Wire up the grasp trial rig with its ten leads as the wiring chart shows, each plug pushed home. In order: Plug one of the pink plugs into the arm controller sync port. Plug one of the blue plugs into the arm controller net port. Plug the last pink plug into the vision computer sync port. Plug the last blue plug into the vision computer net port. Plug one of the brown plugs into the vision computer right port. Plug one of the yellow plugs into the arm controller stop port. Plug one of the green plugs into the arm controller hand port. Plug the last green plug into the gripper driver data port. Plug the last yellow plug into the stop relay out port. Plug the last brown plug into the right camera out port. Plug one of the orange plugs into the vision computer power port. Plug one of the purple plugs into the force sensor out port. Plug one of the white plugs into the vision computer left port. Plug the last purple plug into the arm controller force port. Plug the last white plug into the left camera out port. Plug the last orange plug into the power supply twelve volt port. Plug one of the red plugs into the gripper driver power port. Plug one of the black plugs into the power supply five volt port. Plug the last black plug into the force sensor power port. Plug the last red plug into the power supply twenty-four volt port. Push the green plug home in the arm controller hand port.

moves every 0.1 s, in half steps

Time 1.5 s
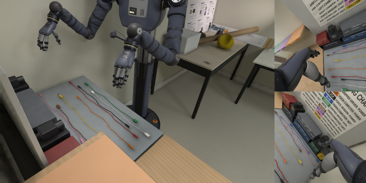C537 R376603496500600500462500408096t515488623i521606624m504606625r487607622l472604602e414604572 L487607417500600500538500592096t515512623i521394624m504394625r487393622l472396602e556602472

hold
Rm500498500
Ri498500500m500481499r500489501l500498501
Ri496500500m500456485r500458494l502476507
Ri495500500m502445462r502437467l506446496
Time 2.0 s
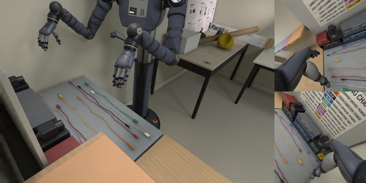C537 R376603496500600500462500408086t515488623i518605624m504573618r487578620l473590608e414604572 L487607417500600500538500592096t515512623i521394624m504394625r487393622l472396602e556602472

Rm502459456r503449447l507439468
Ri498500500m502482469r502476456l505461455
Rr501496479l501489465
Rm500499493l500501483
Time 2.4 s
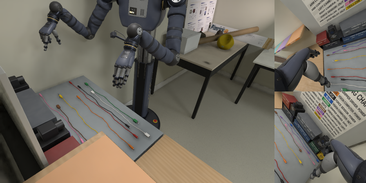C537 R376603496500600500462500408072t515488623i516605624m506544579r490539570l478539564e414604572 L487607417500600500538500592096t515512623i521394624m504394625r487393622l472396602e556602472

Rr500500498
Rr500501496l501500497 B504500500
B513500500
Rr500500498 B519500500
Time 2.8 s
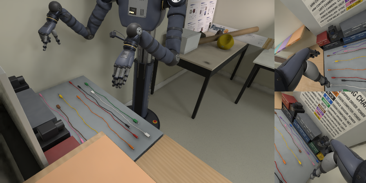C537 R375602494500600500462499408072t515488623i516605624m506544575r490540567l479539560e413604570 L486606415500600500538501592096t515512623i521394624m504394625r487393622l472396602e555602469

Rr500500499 B515500500
hold
B502500500
hold
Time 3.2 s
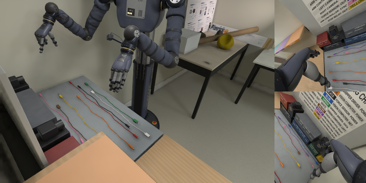C537 R373603490500600500462500408072t515488623i516605624m506544575r490540566l479539560e411604566 L484607411500600500538500592096t515512623i521394624m504394625r487393622l472396602e553602466

B502500500
B503500500
B505500500
B506500500
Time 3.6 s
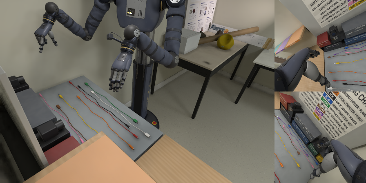C537 R372603488500600500462500408072t515488623i516605624m506544575r490540566l479539560e411604565 L483607409500600500538500592096t515512623i521394624m504394625r487393622l472396602e553602464

B506500500
B507500500
B508500500
B508500500
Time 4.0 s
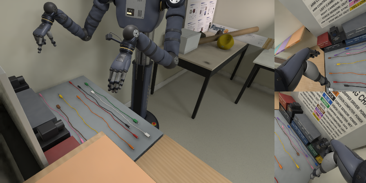C537 R371603486500600500462500408072t515488623i516605624m506544575r490540566l479539560e409604562 L482606407500600500538500592096t515512623i521394624m504394625r487393622l472396602e552602461

B508500500
B509500500
B510500500
B510500500
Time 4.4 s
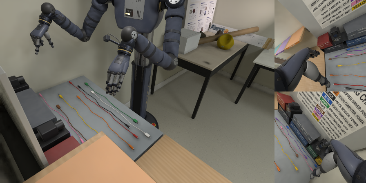C537 R370603482500600500462500408072t515488623i516605624m506544575r490540566l479539560e408604558 L481607403500600500538500592096t515512623i521394624m504394625r487393622l472396602e550602458

B511500500
B511500500
B511500500
B510500500
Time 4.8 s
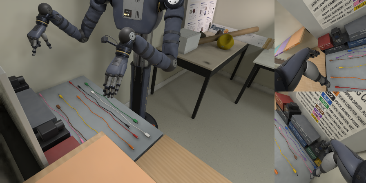C537 R368603477500600500462500408072t515488623i516605624m506544575r490540566l479539560e406604554 L479607399500600500538500592096t515512623i521394624m504394625r487393622l472396602e548602454

B510500500
B511500500
B511500501
B510500501
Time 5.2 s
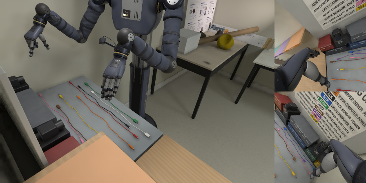C537 R366603473500600500462500408072t515488623i516605624m506544575r490540566l479539560e404604550 L477607394500600500538500592096t515512623i521394624m504394625r487393622l472396602e547602449

B509500500
B509500500
B509500500
B508500500
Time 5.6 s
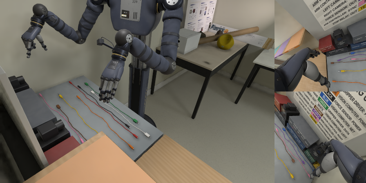C537 R365603470500600500462500408072t515488623i516605624m506544575r490540566l479539560e403604546 L476606391500600500538500592096t515512623i521394624m504394625r487393622l472396602e545602446

B507500500
B507500500
B506500500
B505500500
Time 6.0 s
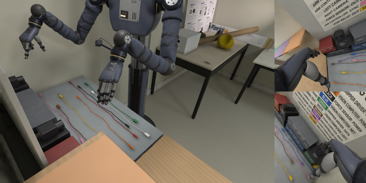C537 R364603467500600500462500408072t515488623i516605624m506544575r490540566l479539560e402604543 L475607388500600500538500592096t515512623i521394624m504394625r487393622l472396602e544602443

B504500500
B504500500
hold
B502500500
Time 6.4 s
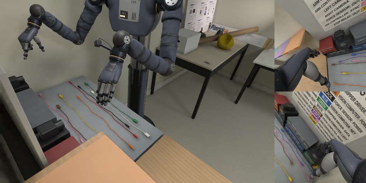C537 R363603466500600500462500408072t515488623i516605624m506544575r490540566l479539560e401604542 L474607387500600500538500592096t515512623i521394624m504394625r487393622l472396602e543602441

hold
hold
hold
hold
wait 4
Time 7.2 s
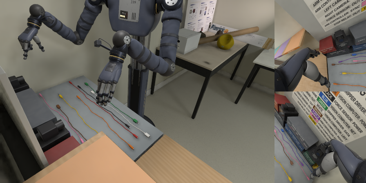C537 R363603466500600500462500408072t515488623i516605624m506544575r490540566l479539560e401604541 L474607387500600500538500592096t515512623i521394624m504394625r487393622l472396602e543602441

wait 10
R500502500 L500502500
R500510500e500510500 L500510500e500510500
R500524500e500524500 L500524500e500524500
R500536500e500536500 L500536500e500536500
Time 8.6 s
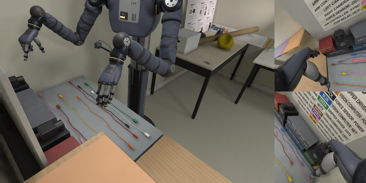C537 R363606466500600500462500408072t515488623i516605624m506544575r490540566l479539560e401607541 L474609387500600500538500592096t515512623i521394624m504394625r487393622l472396602e543604441

R500544500e501542502 L500544500e501542502
R500550500e505544504 L500552500e503544505
R500546500e504542501 L502546501e503542503
R502540501e500540500 L502540501e502540501
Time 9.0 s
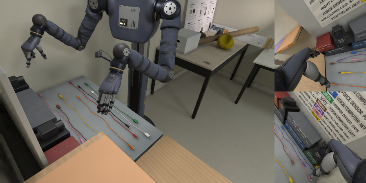C537 R363616465500600500462500408072t515488623i516605624m506544575r490540566l479539560e402616542 L474620387500600500538500592096t515512623i521394624m504394625r487393622l472396602e544613442

R502538501e500540500 L500538500e500540500
R500540500e500540500 L500540500e500540500
R498542499e500540500 L500540500e500540500
R500538500e498540499 L500538500e498540499
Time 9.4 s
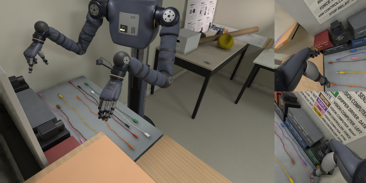C537 R363625465500600500462500408072t515488623i516605624m506544575r490540566l479539560e402625542 L474629387500600500538500592096t515512623i521394624m504394625r487393622l472396602e544622442

R502538501e500540500 L500540500e500540500
R500538500e500540500 L500538500e500540500
R500540500e500540500 L500540500e500540500
R500538500e498540499 L500538500e501540498
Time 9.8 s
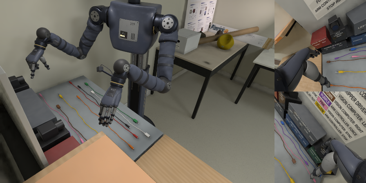C537 R363634465500600500462500408072t515488623i516605624m506544575r490540566l479539560e402634542 L474637387500600500538500592096t515512623i521394624m504394625r487393622l472396602e544631442

R500540500e500540500 L500540500e500540500
R500536500e498538499 L500536500e498540499
R500528500e493536496 L502528501e497536495
R500514500 L500514500
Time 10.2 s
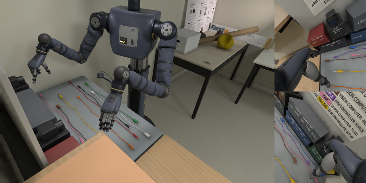C537 R363641465500600500462500408072t515488623i516605624m506544575r490540566l479539560e401642542 L474645387500600500538500592096t515512623i521394624m504394625r487393622l472396602e544640441

L500504500
hold
hold
hold
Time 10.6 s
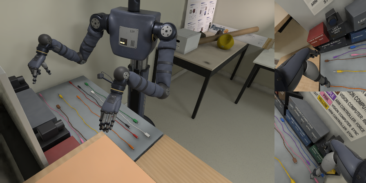C537 R363642465500600500462500408072t515488623i516605624m506544575r490540566l479539560e401643542 L474645387500600500538500592096t515512623i521394624m504394625r487393622l472396602e543640441

hold
Lm500501500
Li498500500m500515500r500508501l500501501
Li496500500m500547485r500538496l502520507
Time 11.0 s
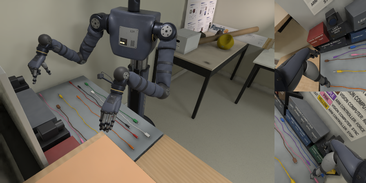C537 R363642465500600500462500408072t515488623i516605624m506544575r490540566l479539560e401643542 L474645387500600500538500592096t515512623i520394624m504403625r487398622l472397603e544640441

Li495500500m501555465r502563471l505552498
Lm502542453r502554450l507563471
Li498500500m502518464r502527451l505542452
Lr501505473l502514464
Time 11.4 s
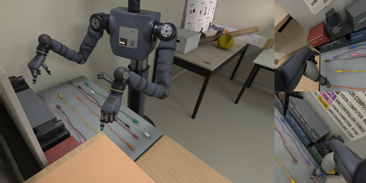C537 R363642465500600500462500408072t515488623i516605624m506544575r490540566l479539560e401643542 L474646387500600500538500592072t515512623i516396624m506456577r489460571l479463570e544640441

Ll500500482
Lr501500498l500499495
R505502497t500503501i500497501m500500499 L501500498t500499500i500501500r500500498
R515506492497504497500t500508502i500493502m500500498r500500498l500500498 L504500495501502502500l501499499
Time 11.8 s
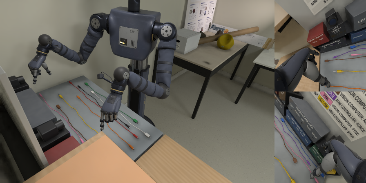C537 R364642465500600500461500408069t515489623i516604624m506544574r490540566l479539560e401643541 L474645386500600500538500592070t515511623i516396624m506457575r490460567l478461561e544640441

R525508484495506495500t500504501i500496501m501500500r500500499l500500499 L505500491504502507500t500495502i500505502m500500499l501500499
R535512477494508492500t500506502i500494502 L508502488506502510500t500498501i500501501
R548516468492510490500t500514502i500486502m500500498r500501499l500500499 L509502484506504510500t500496501i500503501
R559520460491514487500t500504500i500495500m499500500r500500501l500500501 L510504480507506512500
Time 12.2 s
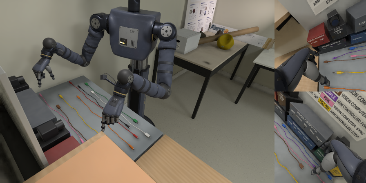C537 R373645459507600494455498411051t515501626i516591627m506544573r490540565l479539558e407646539 L475646384493600504541499591064t515508624i516400626m506457574r490460566l479461560e545640441

R566524456489514487500t500507499i500493499 L510502478508506515500t500495500i500504500
R568524454489514487500t500499500i500501500m500500501r500500501l500500501e559530473 L511502476510506515500
R568524454489516487500t500512500i500488500m501500498r500500498l500500498 L511500476508506515500t500495500
R569524453489516487500t500503499i500496499m500500501r500501500l501500500 L511500476508506515500
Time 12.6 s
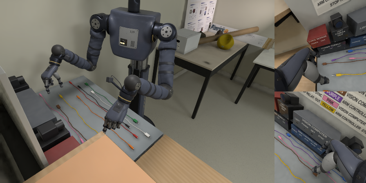C537 R388650448516598485444496417042t515507626i516585627m506544573r490540565l478539558e419652533 L477646379482598512546497589056t515502624i516407627m506457574r490460566l479461560e548640441

R567524452489514487500t500505499i500495499m500500501r500500501e537510502 L510502478508506515500t500494500i500503498
R565528451489514487500t500505499i500499499l500500501e517504513 L510504480508506515500t500491501i499500500r500499499l500500499
R561530450489512487500t499509500i499491500e503502513 L512504480508506515500t500497500i500494498r500499500l500499500
R556528447489512487500t500510500i500496500e503502503 L512502478508506515500t500497500i500501499
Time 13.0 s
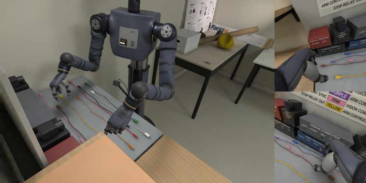C537 R402656437524594475436496423032t515514625i515579626m506543574r490540566l478539559e425654534 L479647374472594519550497587051t515496625i515404627m506457574r490460566l479461559e550640440

R553528444491512487500t500509500i500495500e497498497 L510502478508506515500t500498500r500500501
R551532441491512489500t500502500i500494500e497498489 L510502478510506515500t500497500
R549534441491512489500t500503500i500495500e503502480 L510502478510506515500t500496500i500506499l500501500
R548532438492510490500t500503500i500495500e503502474 L510502478508506515500i500509499
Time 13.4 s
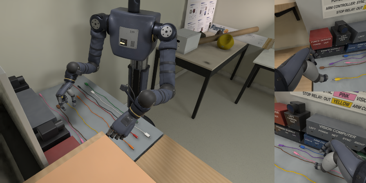C537 R414663424529590467429497430024t515520625i515573626m506543574r490540566l478539559e425654531 L481647370463589528555497584043t515492625i515413626m506457574r490460566l479461560e550638438

R547532436492510492500t500505500i500495500e498498468 L511502476508506515500t500492500i500510500
R545532435492510492500t500505499i500494499r500500499e486494467 L509504475508506515500t500497500i500504500
R544532437492510492500t501513497i501486497m500500497r500500497l501500498e489494464 L508504477508506515500t500491500i500505500
R542534437492510492500t500504499i500496499m500500499r500500499l501500500e490494460 L508502479508506515500t500498500i500505500
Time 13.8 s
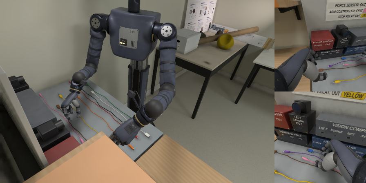C537 R424670409532586460424498435009t516529623i516563624m506543573r490540565l479539558e423653524 L483647365455582535559498581032t515485625i515421626m506457574r490460566l478461560e550636435

R544538439492508490500t501508498i501493498m500500498r500500499l500500499e484490458 L508502479508506515500t500492500
R539542442494508492500t499497501i499503501m500500502r500500501l500500501e491490458 L508504479508506515500t500497500i500505500
R532546453495506495500t500505499i500495499m500500499r500500499l500500499e492490462 L507502481507504512500t500496500i500505500
R522548467497504497500t499498501i499502501m500500502r500500501l500500501e487490473 L509504484508504510500t500496500i500505500
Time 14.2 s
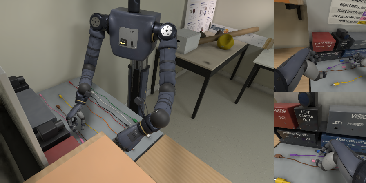C537 R432680397534582455421500439005t515532623i516561624m506543573r490540565l479539558e421651515 L484648361448574542562499578024t515481625i516427626m506457574r490460566l478461560e549633432

R510544480t499497501i499504501 L508500488506504510500t500495500i500504500
R506536487e499496489 L505500491504502507500t500498499
R504524493t500497501 Lt500492498i500509498m500500499r500500498l501499498
L501500498t499500500i499501500m500500501r500500499l501500500
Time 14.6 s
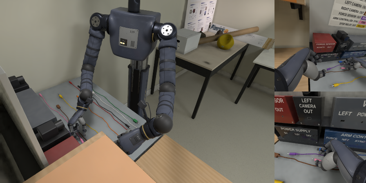C537 R433687395534582455420500440012t515528624i515566625m506543574r490540566l478539559e420650511 L485648359446571545564500577014t515475624i516434625m506457573r490460565l479461559e548631430

R500502500 Lt500496499i500504499m500499500l500500499
Lt500502501i500496501m500500501r500500501l500500501
R499500502 Li500498500
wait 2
R500502500t500503500
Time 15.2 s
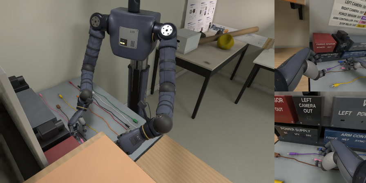C537 R433687395534582454420500440012t515527624i515566625m506543574r490540566l478539559e420650512 L485648359446571545563500577017t515476625i515431625m506457574r490460566l479461560e548631430

R500508500t501509498i501493499m500500499r500500499l501500499
R500510500t500503500i500498500m499500500r500500501l501500500
R499512502t501506499i501495499m500500499r499500500
R499512502499498498500t500498501i500501501m500500501r500500501l500500501
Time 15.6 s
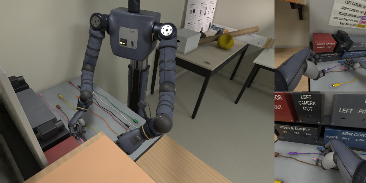C537 R433689395534582455420500440005t515533624i516563625m506543574r490540566l479539559e421650512 L485648359446571545563500577017t515476625i515431625m506457574r490460566l479461560e548631430

R500512500t500503499i500496499m501500500r500500499l499500500
R498512499500500500500t499497501i499501501m500500501r500501500l500500501
R500512500r500501500
R501512502r500500501l501500500e496498499
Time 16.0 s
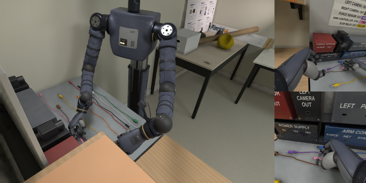C537 R433691395535582454421500439006t515532624i515562625m506543574r490541566l479539560e421650512 L485648359446571545563500577017t515476625i515431625m506457574r490460566l479461560e548631430

R501512502
R498510499
R498508499
R498506499
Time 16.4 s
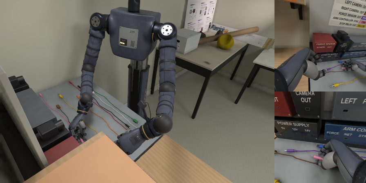C537 R433694395535582454421500439007t515531625i515563626m506543575r490540567l479539560e421650512 L485648359446571545563500577017t515476625i515431625m506457574r490460566l479461560e548631430

R500508500
R502506501
R502504501
hold
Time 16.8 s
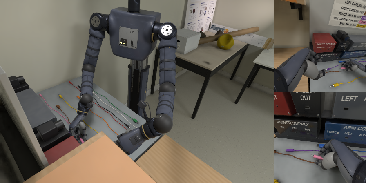C537 R433695395535582454421500439007t515532625i515563626m506543575r490540567l479539560e421650512 L485648359446571545563500577017t515476625i515431625m506457574r490460566l479461560e548631430

R500500500
hold
Rt500499500
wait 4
R501500498t500499500
R499500498t500498499
R497500497
R497500495
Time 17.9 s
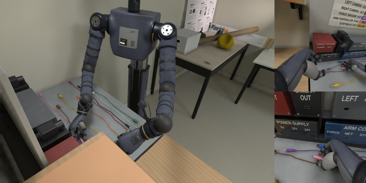C537 R433695395535582454421500439008t515530624i515563626m506543575r490540567l479539560e421650511 L485648359446571545563500577017t515476625i515431625m506457574r490460566l479461560e548631430

R497500497t500500501
R499500498t500501501
hold
R500502500
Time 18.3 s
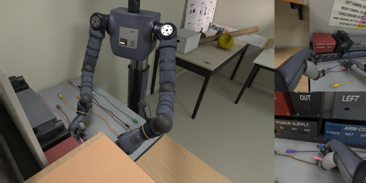C537 R432695394535582454421500439008t515530625i515563626m506543575r490540567l479539560e421650511 L485648359446571545563500577017t515476625i515431625m506457574r490460566l479461560e548631430

R499504502t500501500
hold
R500500500
hold
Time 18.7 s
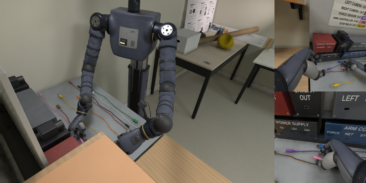C537 R432695394535582454421500439007t516531625i515563626m506543575r490540567l479539560e421650511 L485648359446571545563500577017t515476625i515431625m506457574r490460566l479461560e548631430

hold
Rt499501499
hold
hold
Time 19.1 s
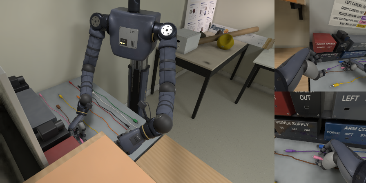C537 R432695394535582454421500439006t515532624i515563626m506543575r490540567l479539560e421650511 L485648359446571545563500577017t515476625i515431625m506457574r490460566l479461560e548631430

hold
Rt500499501
hold
hold
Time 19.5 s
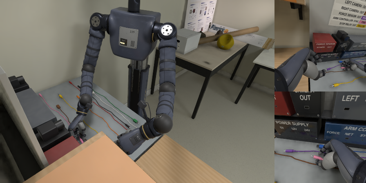C537 R432695394535582454421500439007t515531624i515563626m506543575r490540567l479539560e421650511 L485648359446571545563500577017t515476625i515431625m506457574r490460566l479461560e548631430

hold
Rt500499500
R499500502t500505500i501494500
hold
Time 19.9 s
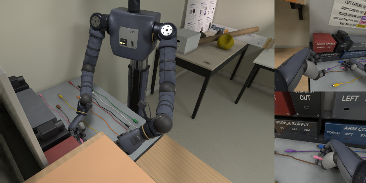C537 R432695394535582454421500439004t515533625i516560626m506543575r490540567l479539560e421650511 L485648359446571545563500577017t515476625i515431625m506457574r490460566l479461560e548631430

Rt500505500i501494500
Rt500505500i501494500
Rt500509497i501491497m500500499r500500499l500500499
Rt501517493i503482492m500500497r500500497l500500497
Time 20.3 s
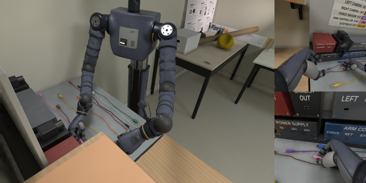C537 R432695394535582454421500439000t515536625i516557626m506543574r490540566l479539559e421650511 L485648359446571545563500577017t515476625i515431625m506457574r490460566l479461560e548631430

Rt502525488i504475487
Rt503525489i505476488m500500497r500500497l501500497
Rt503526489i504476488m500500497r500500497l501501497
Rt502520492i502483492m500500497r500500497
